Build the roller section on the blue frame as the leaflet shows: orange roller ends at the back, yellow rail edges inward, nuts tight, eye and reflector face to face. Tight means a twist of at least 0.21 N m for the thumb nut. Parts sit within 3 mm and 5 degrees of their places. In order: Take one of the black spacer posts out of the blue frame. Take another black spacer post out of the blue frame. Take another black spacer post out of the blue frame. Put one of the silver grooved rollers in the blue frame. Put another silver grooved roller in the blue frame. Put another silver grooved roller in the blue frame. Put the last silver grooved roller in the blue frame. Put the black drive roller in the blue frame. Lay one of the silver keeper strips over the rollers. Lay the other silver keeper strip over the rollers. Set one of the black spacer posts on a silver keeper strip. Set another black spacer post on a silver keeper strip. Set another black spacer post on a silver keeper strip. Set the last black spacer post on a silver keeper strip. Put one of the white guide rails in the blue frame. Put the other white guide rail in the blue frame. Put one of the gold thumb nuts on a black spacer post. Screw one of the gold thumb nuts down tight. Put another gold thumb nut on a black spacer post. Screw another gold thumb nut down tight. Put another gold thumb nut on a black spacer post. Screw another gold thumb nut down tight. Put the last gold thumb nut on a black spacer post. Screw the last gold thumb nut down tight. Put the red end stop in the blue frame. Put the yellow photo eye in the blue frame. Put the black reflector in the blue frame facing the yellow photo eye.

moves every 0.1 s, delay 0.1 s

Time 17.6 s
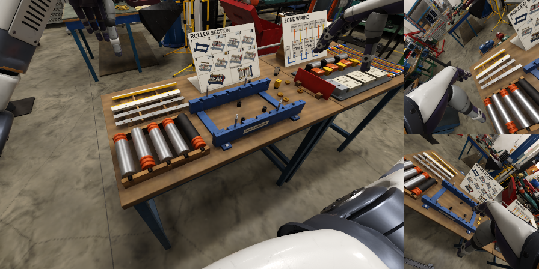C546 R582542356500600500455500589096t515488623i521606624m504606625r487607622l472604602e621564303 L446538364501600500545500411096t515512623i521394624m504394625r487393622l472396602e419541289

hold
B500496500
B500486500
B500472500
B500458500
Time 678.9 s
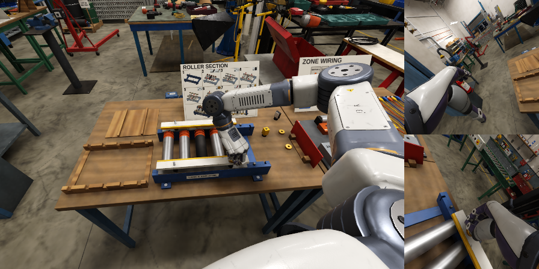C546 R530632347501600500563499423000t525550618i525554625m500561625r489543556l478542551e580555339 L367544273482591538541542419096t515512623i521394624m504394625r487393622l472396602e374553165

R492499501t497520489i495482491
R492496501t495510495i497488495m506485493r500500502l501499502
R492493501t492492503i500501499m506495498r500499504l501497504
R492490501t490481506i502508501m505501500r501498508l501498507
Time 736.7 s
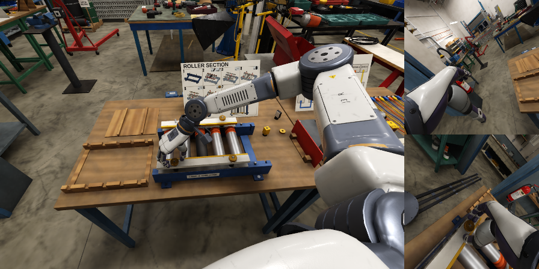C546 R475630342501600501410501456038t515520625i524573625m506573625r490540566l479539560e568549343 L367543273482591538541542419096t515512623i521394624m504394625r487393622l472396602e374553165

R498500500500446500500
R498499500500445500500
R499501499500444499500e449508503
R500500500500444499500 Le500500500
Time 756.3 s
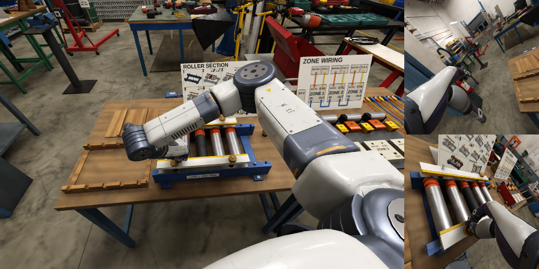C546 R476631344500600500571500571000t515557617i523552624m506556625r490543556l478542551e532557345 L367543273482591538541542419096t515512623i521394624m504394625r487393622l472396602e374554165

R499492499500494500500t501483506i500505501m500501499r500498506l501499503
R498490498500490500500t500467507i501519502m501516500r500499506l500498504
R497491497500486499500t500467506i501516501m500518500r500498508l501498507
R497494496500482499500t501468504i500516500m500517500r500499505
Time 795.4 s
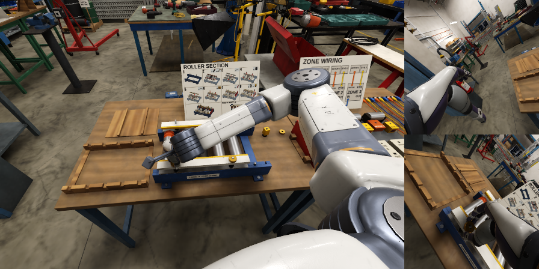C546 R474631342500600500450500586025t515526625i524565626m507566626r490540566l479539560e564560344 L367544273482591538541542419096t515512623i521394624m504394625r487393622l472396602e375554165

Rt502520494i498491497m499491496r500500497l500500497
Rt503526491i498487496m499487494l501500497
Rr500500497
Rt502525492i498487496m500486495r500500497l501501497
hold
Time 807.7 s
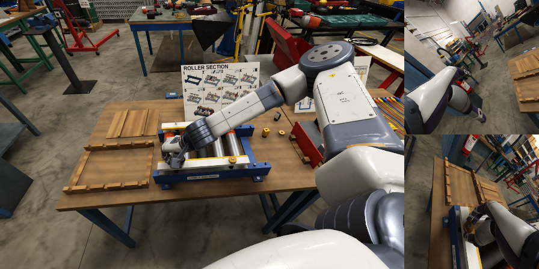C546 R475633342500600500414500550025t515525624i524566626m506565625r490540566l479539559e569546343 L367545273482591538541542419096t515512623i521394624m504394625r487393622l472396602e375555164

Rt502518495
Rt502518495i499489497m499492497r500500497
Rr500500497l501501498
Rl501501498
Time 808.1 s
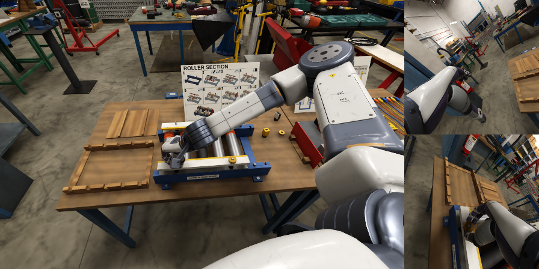C546 R475633342500600500414500550022t515527624i524565626m506564625r490540563l479539556e569546343 L367545273482591538541542419096t515512623i521394624m504394625r487393622l472396602e375555164

Rr500500497l500500498
Rm500492497l500500498
Rt502519495r500501497l500500498
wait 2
Rt502519494i498489496r500501498l500501499
hold
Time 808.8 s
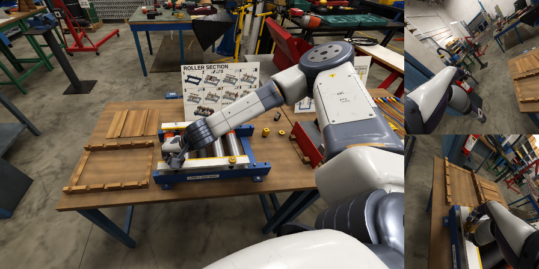C546 R475633342500600500414500550022t515527624i525565626m506564625r490541558l479540553e569546343 L367545273482591538541542419096t515512623i521394624m504394625r487393622l472396602e375555164

R500500500500505500500
R500500500500511500500
R500500500500516500500i498489497m500491496r499502499l500501499
R500500500500517500500t503520494
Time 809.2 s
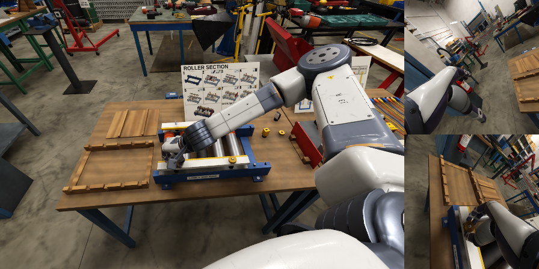C546 R475633342500600500419500558022t514527624i525565625m506564625r490542556l479541552e568547343 L367545273482591538541542419096t515512623i521394624m504394625r487393622l472396602e375555164

R500500500500517500500
R500500500500516500500i497489497
R500500500500512500500t504519495m500491497
Rt505521493i498488496m499490496
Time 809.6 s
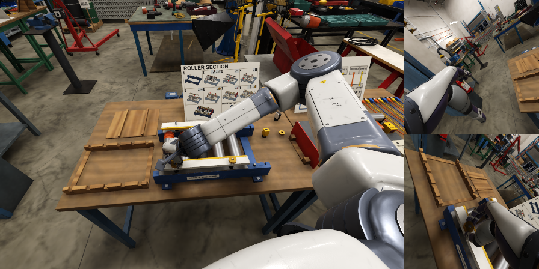C546 R475633342500600500434500575022t513527624i524564625m506564625r490543556l478542551e566551344 L367545273482591538541542419096t515512623i521394624m504394625r487393622l472396602e375555164

Rt506524492i498487496m499489495
Rt506525492i498486496m499488495
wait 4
Rt507525491
hold
R500500500500502500500
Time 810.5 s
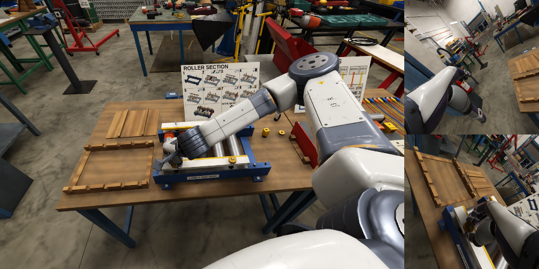C546 R475633342500600500436500576021t513527624i525564626m506563625r490543556l478542551e565552344 L367545273482591538541542419096t515512623i521394624m504394625r487393622l472396602e375555164

R500500500500508500500e492500501
R499500499500514500500
R499500499500516500500
R499499499500517500500
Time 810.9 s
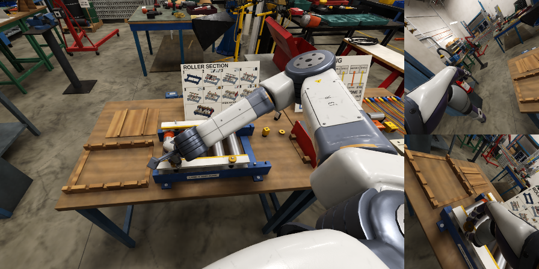C546 R475632342500600500445500584021t514527624i525564626m506563625r490543556l478542551e563551345 L367544273482591538541542419096t515512623i521394624m504394625r487393622l472396602e375554165

R499499499500517500500
R499499500500515500500
R499499500500510499500
hold
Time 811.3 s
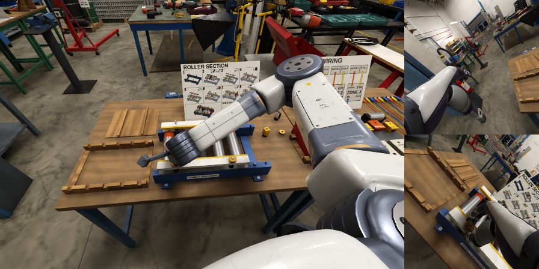C547 R475632342499600500462500593021t513527624i525564626m506563625r490543556l478542551e558553345 L367544273482591538541542419096t515512623i521394624m504394625r487393622l472396602e375554165

R499499500500501500500t508525492i497485495m500489496
hold
hold
hold
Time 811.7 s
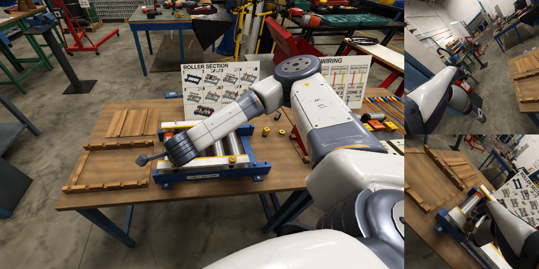C547 R475632342500600500466500594021t513527624i525564626m506563625r490543556l478542551e557554345 L367544273482591538541542419096t515512623i521394624m504394625r487393622l472396602e375554165

hold
Rt509526491
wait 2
R499500499500504500500e494497501
R499500499500509500500
R499500499500514500500
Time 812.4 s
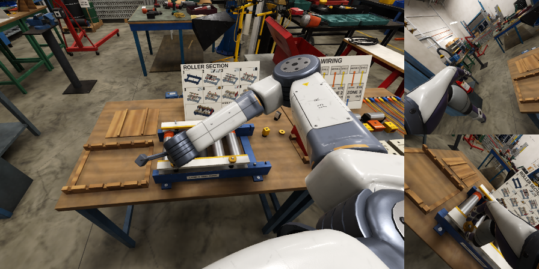C547 R474632342500600500469500595021t513527624i525564626m506563625r490543556l478542551e556554345 L367544273482591538541542419096t515512623i521394624m504394625r487393622l472396602e375554165

R499500499500516500500t510526491
R498499499500516500500
R498500499499515500500
R498500500499512500500
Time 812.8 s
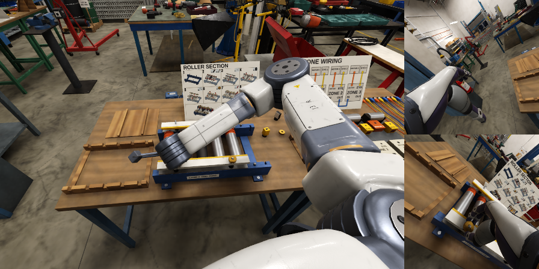C547 R475632342500600500488499599021t513527624i525564626m506563625r490543556l478542551e551555346 L367544273482591538541542419096t515512623i521394624m504394625r487393622l472396602e375554165

R498499500500507500500
hold
hold
hold
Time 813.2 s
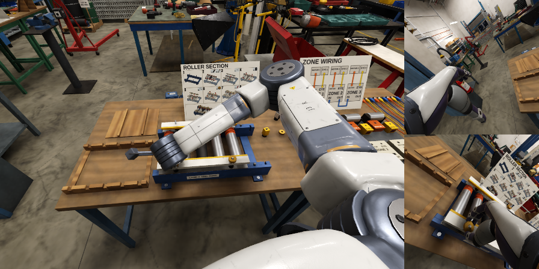C547 R474632342500600500496500600021t513527624i525564626m506563625r490543556l478542551e549557346 L367544273482591538541542419096t515512623i521394624m504394625r487393622l472396602e375554165

Rt511526491i496485494m500489495
hold
hold
hold
R498500500500506500500
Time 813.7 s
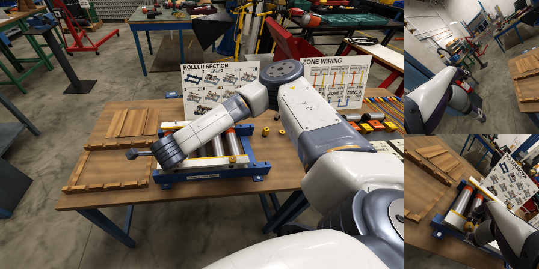C547 R474632342500600500496500600021t514527624i524564625m506563625r490543556l478542551e549557346 L367544273482591538541542419096t515512623i521394624m504394625r487393622l472396602e375554165

R498500500500512500500e488501500
R498500500500516500500
R498500500500516500500
R498500500500516500500
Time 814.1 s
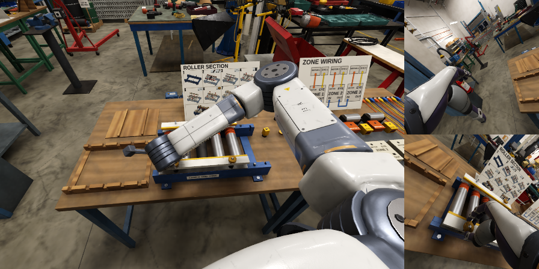C546 R474632342500600500511500599021t514527624i524564625m506563625r490543556l478542551e545557346 L367544273482591538541542419096t515512623i521394624m504394625r487393622l472396602e375554165

R498499500500515500500
R499499499500511500500i498487495
R500499499t502525492i498487496
Rt495520493m500487494
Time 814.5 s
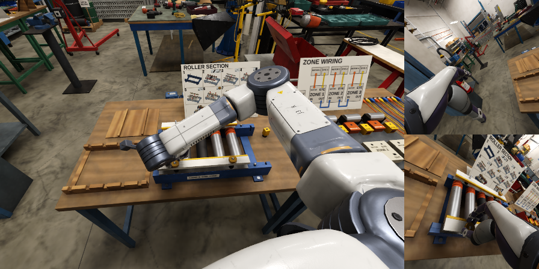C547 R474632342500600500527500596016t526532623i523561625m506564625r490543556l478542551e542560345 L367545273482591538541542419096t515512623i521394624m504394625r487393622l472396602e375554164

Rt493518494m500486494
Rt492519494
hold
Rt491519493i498489496
hold
Rt490520493
hold
Rt494511497i499494498m499492497
Rt500501500i500499500m500499500
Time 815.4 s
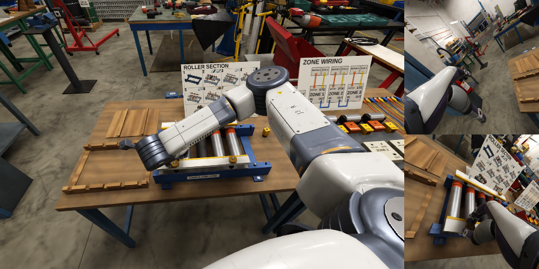C547 R474632342499600500528500596017t524531624i523561625m507564625r490543556l478542551e541560345 L367545273482591538541542419096t515512623i521394624m504394625r487393622l472396602e375554164

Rt501498500i500502500m500502500
Rt500496500i500504500m501504500
Rt497491500i500510499m500508499r500499502l500499501
Rt493489500i500511499m500508499r500498504l500499504
Rt492493500i500509500m500505500r501497505l500499503
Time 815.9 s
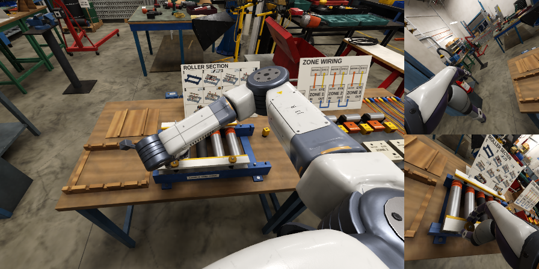C547 R474632342499600500528500596024t525528624i523565625m507568626r490543556l478542551e541560345 L367545273482591538541542419096t515512623i521394624m504394625r487393622l472396602e375554165

Rt494498500i500503500m500501500r500499506l501499505
Ri500500501r500500504
Rt498501500r500500504l500500503
R500500499l500500502
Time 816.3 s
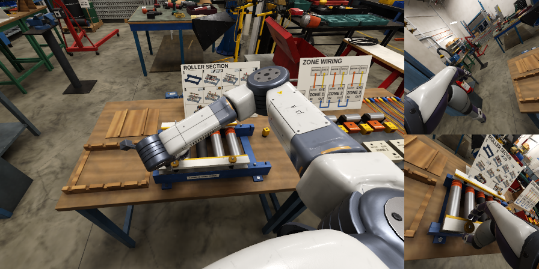C547 R474632342500600500528500596039t517520624i523574625m507574625r490541563l478540556e541560345 L367545273482591538541542419096t515512623i521394624m504394625r487393622l472396602e375554165

R499501498r500500502l500500502
R498501496l501499502
R498501495r500500501
R499500495
